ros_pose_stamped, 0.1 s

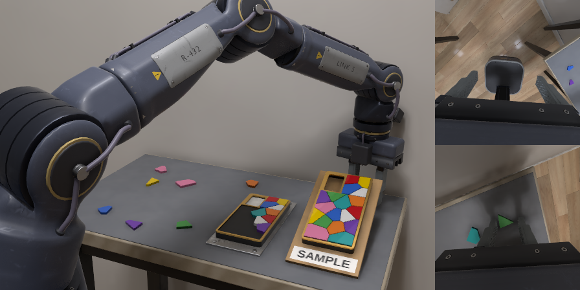R 238 -781 21, 0 0 -100, -88 -47 0, 39. L 446 -7 251, 0 0 -100, 0 -100 0, 110. Base. Camera -484 -191 437, 88 -35 -33, -37 -93 0
right_pose: {position: {x: 0.2381, y: -0.7807, z: 0.0210}, orientation: {x: 0.856, y: -0.516, z: 0.001, w: 0.001}}
right_gripper: {position: 0.0385}
left_pose: {position: {x: 0.4458, y: -0.0073, z: 0.2507}, orientation: {x: -1.000, y: 0.000, z: 0.001, w: 0.001}}
left_gripper: {position: 0.1100}
base: {forward: 0.0000, left: 0.0000, turn_left: 0.000}

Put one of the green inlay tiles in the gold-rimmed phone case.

right_pose: {position: {x: 0.2383, y: -0.7809, z: 0.0188}, orientation: {x: 0.856, y: -0.516, z: 0.001, w: 0.001}}
left_pose: {position: {x: 0.4457, y: -0.0075, z: 0.2507}, orientation: {x: -1.000, y: 0.000, z: 0.000, w: 0.000}}
